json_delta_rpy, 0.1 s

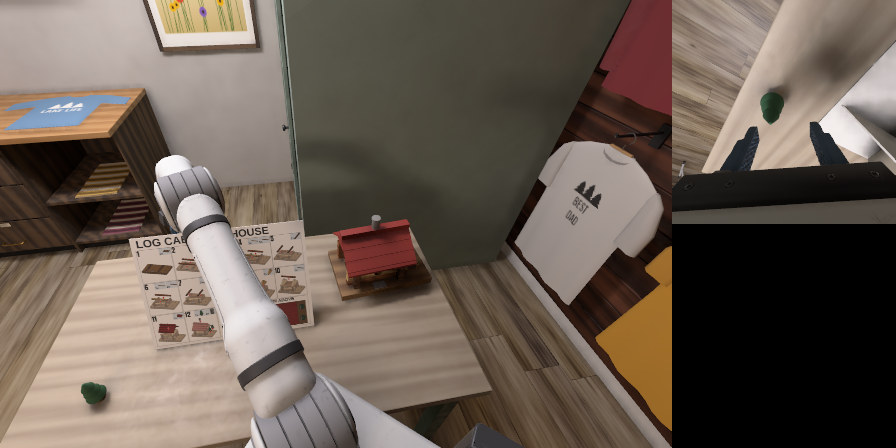R 725 -257 111, 4 23 -97, -97 22 1, 61. Base. Head -59 42. Camera -33 79 793, 38 -64 -67, -86 -51 0

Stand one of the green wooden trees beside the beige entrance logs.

{"arm": {"position": {"x": 4.3, "y": 1.1, "z": -4.0}}}
